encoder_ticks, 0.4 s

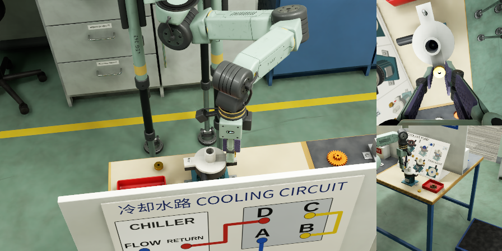R joints -59 106 74 99 71 102 63, 704 54 121, 0 0 -100, -95 30 0, 23. Torso joints 555. Camera 1504 -140 1115, -67 8 -73, 17 98 -5
1379,3250,2894,3180,2861,3212,2762,23,555

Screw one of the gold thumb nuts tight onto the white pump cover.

1379,3251,2898,3182,2861,3208,3338,14,556
